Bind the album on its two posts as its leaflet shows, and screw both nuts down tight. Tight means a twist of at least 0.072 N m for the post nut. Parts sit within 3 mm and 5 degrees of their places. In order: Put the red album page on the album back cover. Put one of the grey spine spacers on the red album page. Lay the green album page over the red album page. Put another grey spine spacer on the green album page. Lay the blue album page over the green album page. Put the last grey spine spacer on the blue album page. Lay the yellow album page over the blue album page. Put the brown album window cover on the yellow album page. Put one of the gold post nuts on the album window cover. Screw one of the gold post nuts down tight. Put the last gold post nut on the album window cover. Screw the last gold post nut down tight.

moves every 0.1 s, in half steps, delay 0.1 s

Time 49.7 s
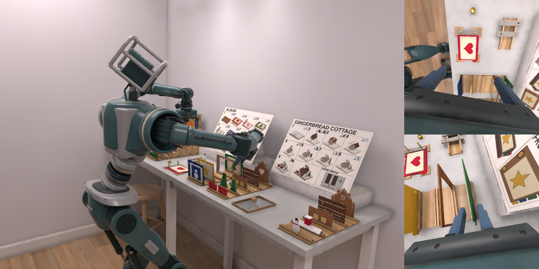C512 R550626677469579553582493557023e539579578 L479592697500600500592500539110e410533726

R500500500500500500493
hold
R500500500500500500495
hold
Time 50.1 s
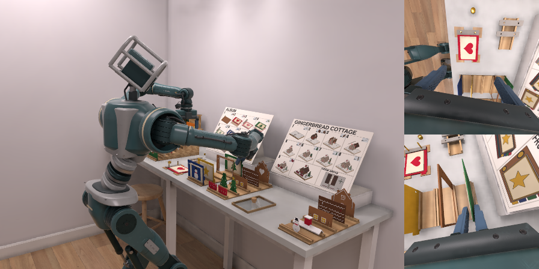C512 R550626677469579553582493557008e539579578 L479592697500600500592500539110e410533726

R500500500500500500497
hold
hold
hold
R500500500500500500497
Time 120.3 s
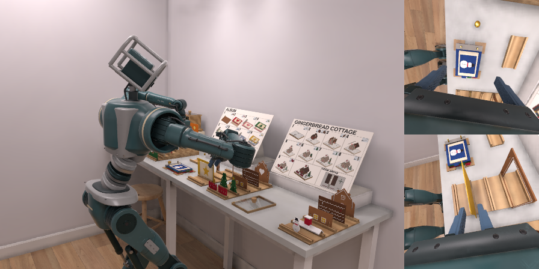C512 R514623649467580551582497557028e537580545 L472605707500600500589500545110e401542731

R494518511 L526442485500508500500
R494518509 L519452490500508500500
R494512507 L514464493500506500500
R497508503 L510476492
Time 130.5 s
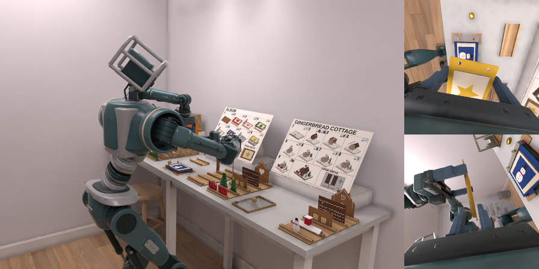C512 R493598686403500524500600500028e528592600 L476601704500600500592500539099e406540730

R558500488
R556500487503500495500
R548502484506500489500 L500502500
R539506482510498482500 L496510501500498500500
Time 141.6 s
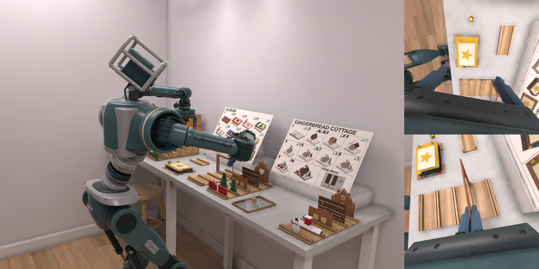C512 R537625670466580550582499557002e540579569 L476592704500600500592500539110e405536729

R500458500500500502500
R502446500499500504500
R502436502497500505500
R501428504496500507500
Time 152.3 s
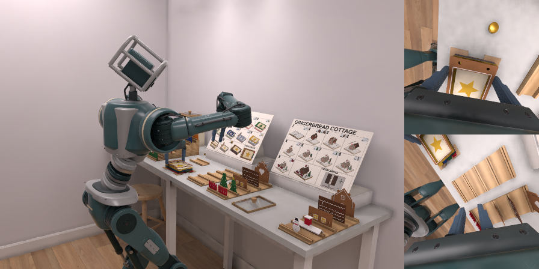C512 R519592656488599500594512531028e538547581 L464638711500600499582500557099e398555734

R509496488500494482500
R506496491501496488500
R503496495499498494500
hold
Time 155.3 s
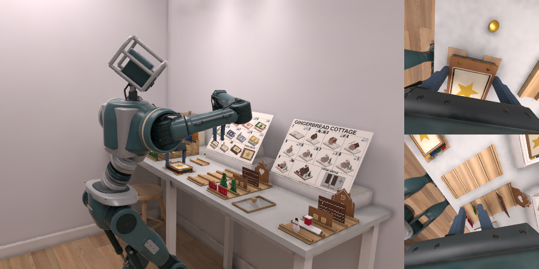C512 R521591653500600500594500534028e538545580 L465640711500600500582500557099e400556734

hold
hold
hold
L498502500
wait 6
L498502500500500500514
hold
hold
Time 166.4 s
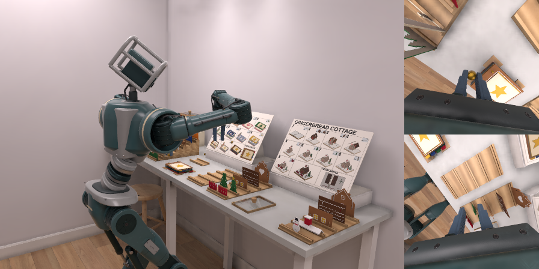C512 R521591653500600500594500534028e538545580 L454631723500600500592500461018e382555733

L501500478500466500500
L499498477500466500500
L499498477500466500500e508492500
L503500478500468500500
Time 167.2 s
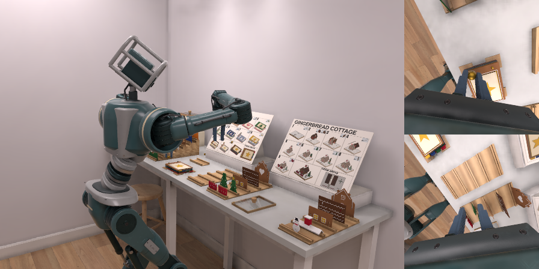C512 R521591653500600500594500534028e538545580 L455631714500600500599500512018e385554734

L501508486500480500500
L502512492
L500514498500496500500
L502512502
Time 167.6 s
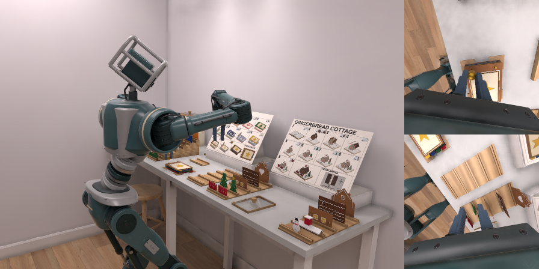C512 R521591653500600500594500534028e538545580 L455633711500600500597500523018e387555734

L502510502
L500508500
L500506500
hold
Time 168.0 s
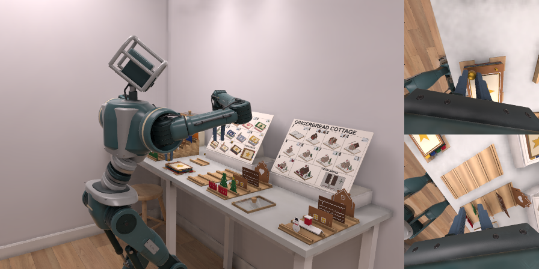C512 R521591653500600500594500534028e538545580 L455635711500600500597500524018e387556734

hold
L500500500
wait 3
L502502498
hold
L502502498
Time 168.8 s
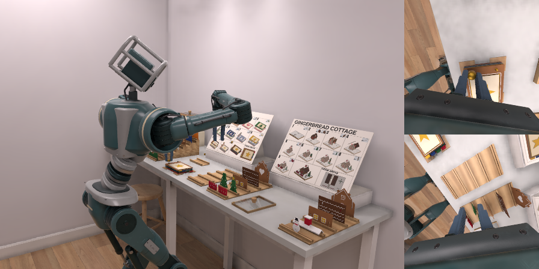C512 R521591653500600500594500534028e538545580 L455636711500600500597500524018e388556734

L500502498
L500504498
L500504498
hold
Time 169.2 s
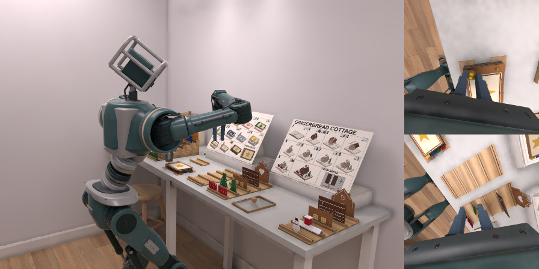C512 R521591653500600500594500534028e538545580 L455636711500600500597500524018e388556734

L500502500
L500504500
hold
L500502500
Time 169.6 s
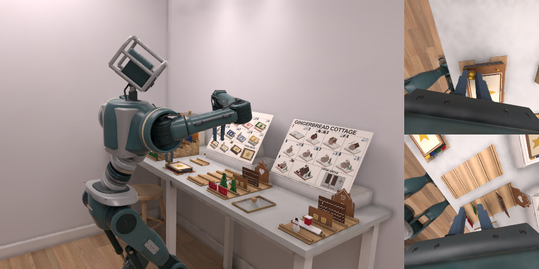C512 R521591653500600500594500534028e538545580 L455637711500600500597500524018e388556734

L500502500
hold
L500502502
hold
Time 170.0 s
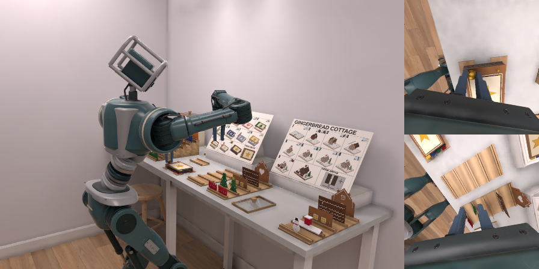C512 R521591653500600500594500534028e538545580 L455637711500600500597500524018e388557734

L500502500
L498502500
hold
hold
L498502500500510500500
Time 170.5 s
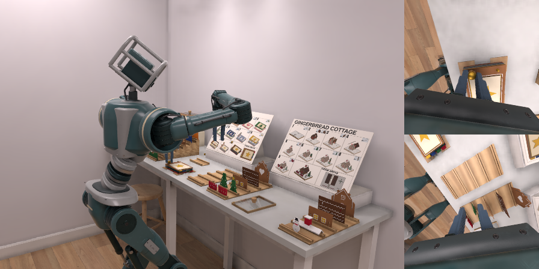C512 R521591653500600500594500534028e538545580 L455637711500600501597500524018e388557734

L498502500500526500500
L500502500500544500500
L500502500500564502500
L500502500500578502500
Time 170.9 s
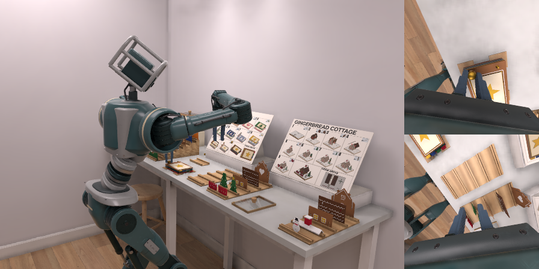C512 R521591653500600500594500534028e538545580 L455638711500600501600500506018e388557734

L500502500500588500500
L500502500500592500500
L500502500500592500500
L500502500498592500500
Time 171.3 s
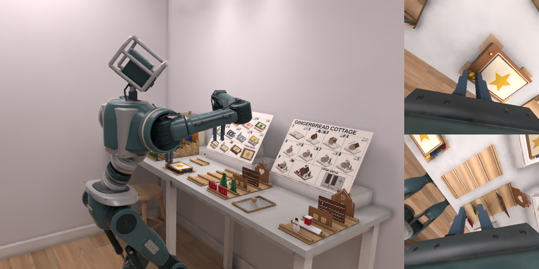C512 R521591653500600500594500534028e538545580 L455638710500600501579501438018e388557734

L500502498498592500500
L502500498500590500506
L502502498500590500500
L500502500500592500500
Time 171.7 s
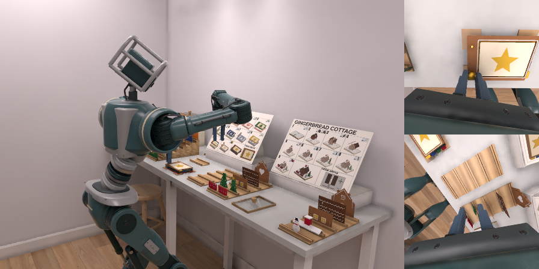C512 R521591653500600500594500534028e538545580 L455638710500600500522500402018e388558734

L500502500498592500500
L500500498498590500500
L500500498500592500500
L500502498500592500500
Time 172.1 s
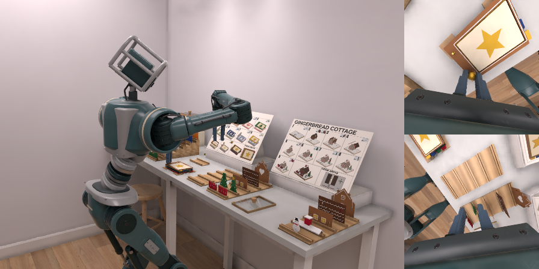C512 R521591653500600500594500534028e538545580 L455638710500600500455500411018e388559734

L500502498498588500500
L500502498498580500500
L500502498500568500500
L500502498500552500500
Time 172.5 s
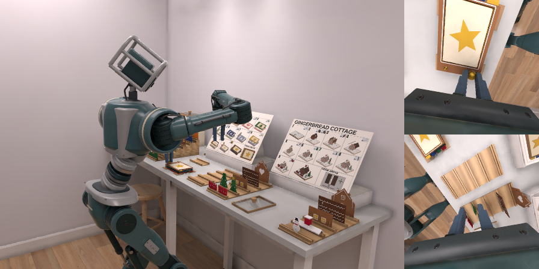C512 R521591653500600500594500534028e538545580 L454638710500600500411500455018e387559734

L500502498498532500500
L500500498498514500500
hold
hold
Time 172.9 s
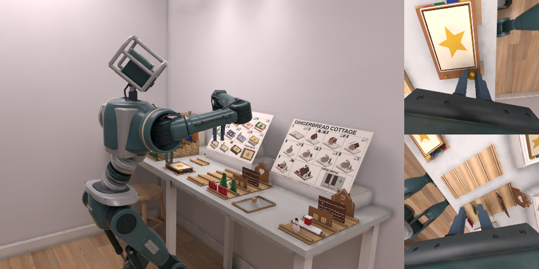C512 R521591653500600500594500534028e538545580 L454638711500600500403500474018e387559734

hold
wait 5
L498502498500504500500
L498502498500516500500
L498502498500526500500
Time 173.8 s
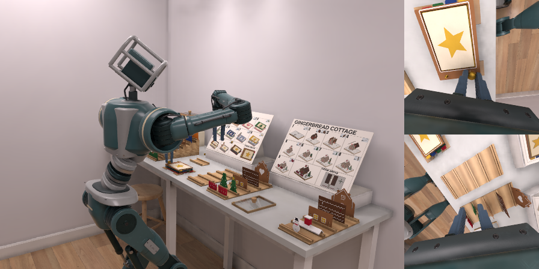C512 R521591653500600500594500534028e538545580 L454638711500600500402500480018e387559734

L500500498500530502500
L500500498500530502500
L498500498498530500500
L498500498498530500500
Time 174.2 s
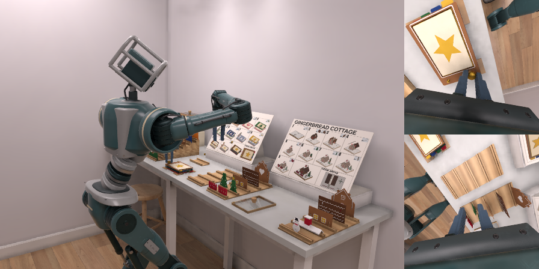C512 R521591653500600500594500534028e538545580 L454638711500600500400500503018e387559734

L498500498500530500500
L500500498500530500500
R500500500 L500502498500530502500
L500502498500532502500
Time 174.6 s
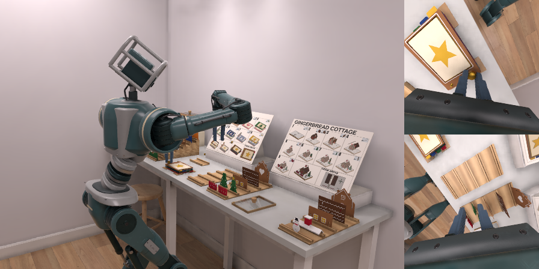C512 R521591653500600500594500534028e538545580 L454638711500600500403500525018e388559734

L498500498500530500500
L498500498498530500500
L498500498498530500500
L498500498500530500500
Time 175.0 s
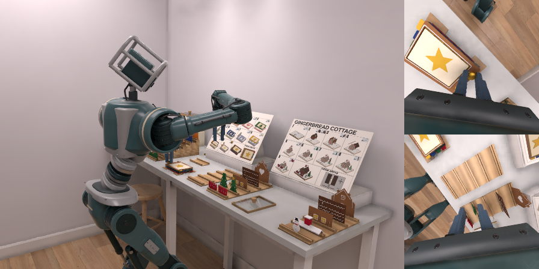C512 R521591653500600500594500534028e538545580 L454638711500600500412500547018e387560734

L500500498500530500500
L500502498498532502500
L500502498498530502500
L498500498500526500500
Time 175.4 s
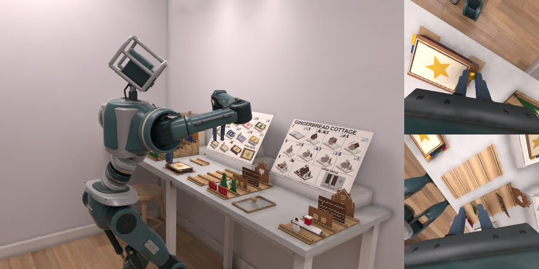C512 R521591653500600500594500534028e538545580 L455638711500600500425500566018e388560734

hold
hold
L500500498500502500500
L500502498500520500500
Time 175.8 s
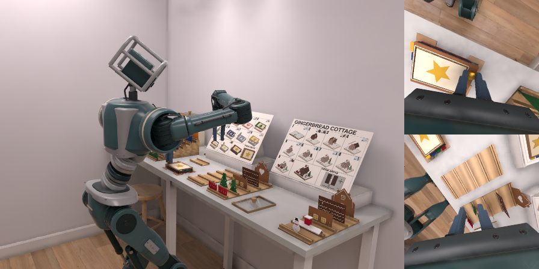C512 R521591653500600500594500534028e538545580 L455638711500600500430500571018e388560734

L500502498498544500500
L498500498498558500500
L498500498500562500500
L499500496500562500500
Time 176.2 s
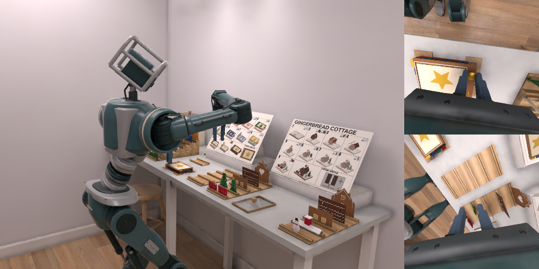C512 R521591653500600500594500534028e538545580 L455638711500600500462500593018e387560734

L499500496500560500500
L498500498498540502500
L498500498498516502500
hold
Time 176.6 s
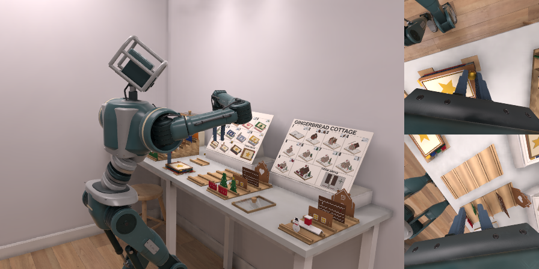C512 R521591653500600500594500534028e538545580 L455638711500600500491500600018e388560734

hold
L500500500500500500515
L500500500500500500511
hold
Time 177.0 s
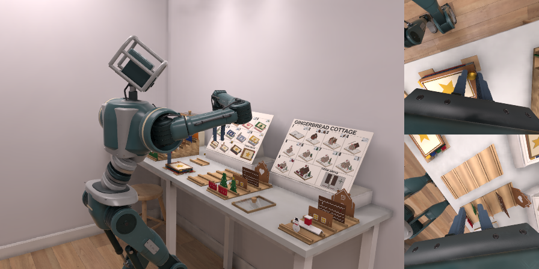C512 R521591653500600500594500534028e538545580 L455638711500600500492500600026e388560734

hold
hold
hold
L500500500500480500500
L500500500500436500500
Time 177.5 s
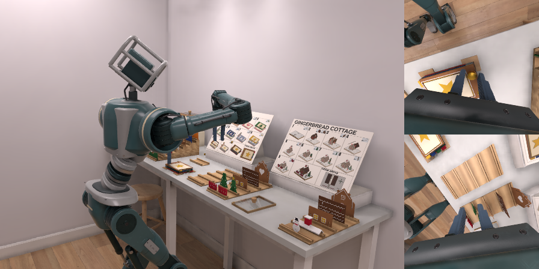C512 R521591653500600500594500534028e538545580 L455638711500600500486500599029e387560734

L498500500500398500500
L498500500500384500500
L500500500500380500500
L500500500500380500500
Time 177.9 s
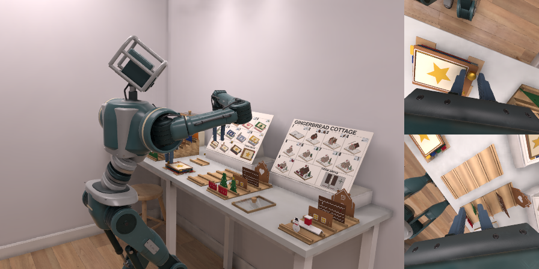C512 R521591653500600500594500534028e538545580 L454638711500600500418500557029e387562734

L500500500500382500500
L500500500500382502500
L500500500500380500500
L500500498500380500500
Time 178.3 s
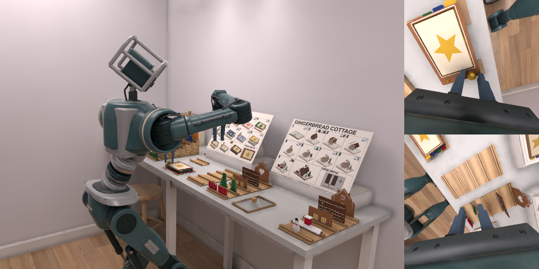C512 R521591653500600500594500534028e538545580 L455638710500600500404500471029e386564734

L500500500500382500500
L500500500500382500500
L500500500500380500500
L500500500500380500500
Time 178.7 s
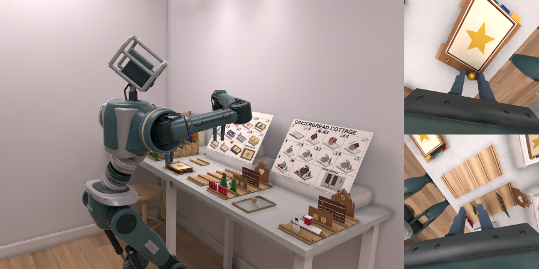C512 R521591653500600500594500534028e538545580 L455638710500600499463499407029e386566734

L500500500500400500500
L498500500500446500500
hold
L500500500
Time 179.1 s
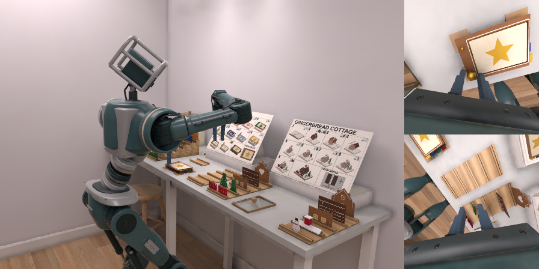C512 R521591653500600500594500534028e538545580 L455638710500600499508499400029e385567734

L502500500500500500500
hold
hold
L500500500500500500497
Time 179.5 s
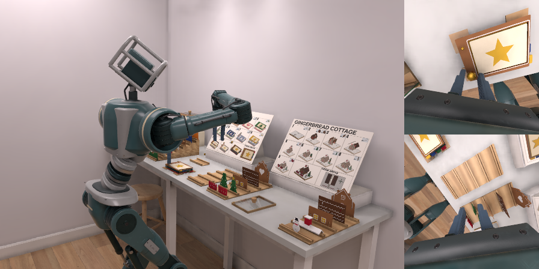C512 R521591653500600500594500534028e538545580 L455638710500600499509499400029e385567734

hold
L500500500500500500497
hold
L500500500500500500497
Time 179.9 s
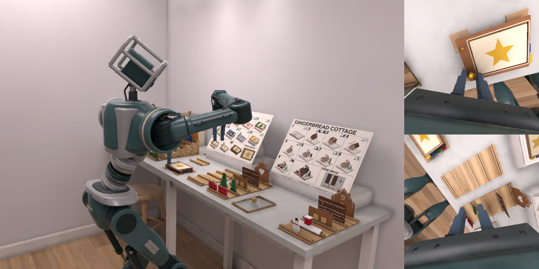C512 R521591653500600500594500534028e538545580 L455638710500600499509499400023e385567734

hold
L500500500500500500497
hold
L500500500500500500497
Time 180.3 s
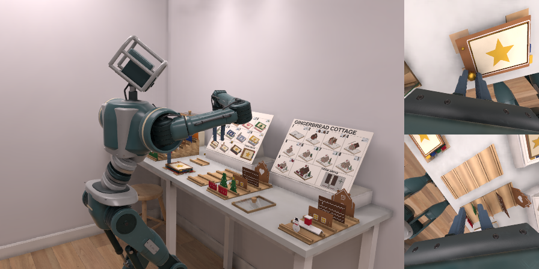C512 R521591653500600500594500534028e538545580 L455638710500600499509499400018e385567734

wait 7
L500500500500514500500
L500500498500544500500
L500500498500568500500
L500500498500578500500
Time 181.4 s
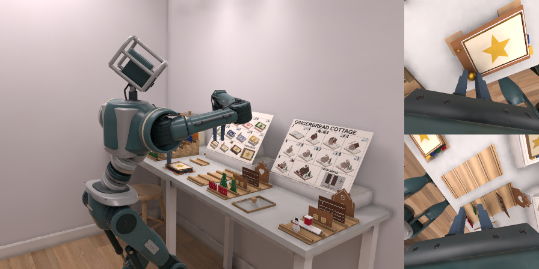C512 R521591653500600500594500534028e538545580 L455638710500600500480500402018e385567734

L500500500500580500500
L500500500500580500500
L500500500500578500500
L500500500500578500500
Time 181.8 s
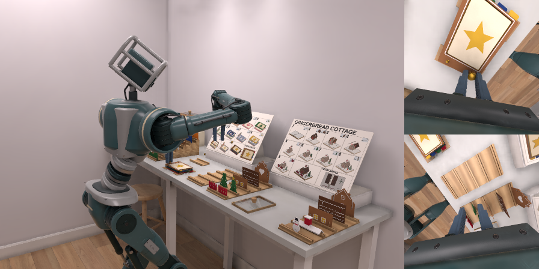C512 R521591653500600500594500534028e538545580 L455638710500600500428500431018e385567734

L500500500500578500500
L500500500500580500500
L500500500500580500500
L500500500500578500500
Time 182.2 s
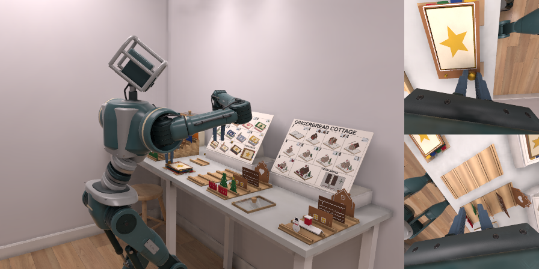C512 R521591653500600500594500534028e538545580 L454638710500600500401500484018e386567734

L500500500500578500500
L500500500500578500500
L500500500500580500500
L500500500500578500500
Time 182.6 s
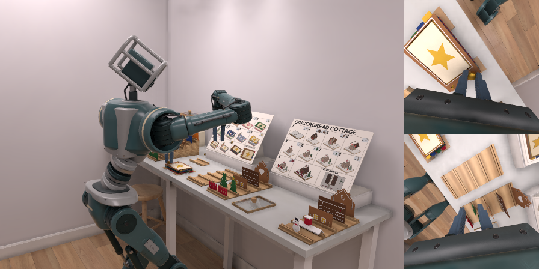C512 R521591653500600500594500534028e538545580 L454638711500600500409500542018e386567734

L500500500498580500500
L500500500498580500500
L500500500500578500500
L500500500500578500500
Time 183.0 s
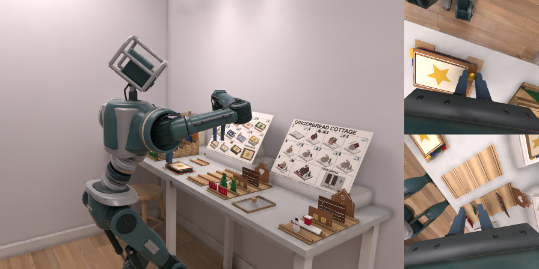C512 R521591653500600500594500534028e538545580 L454638711500600500448500586018e385567734

L500500500500578500500
L500500500500566500500
L500500500500536500500
hold
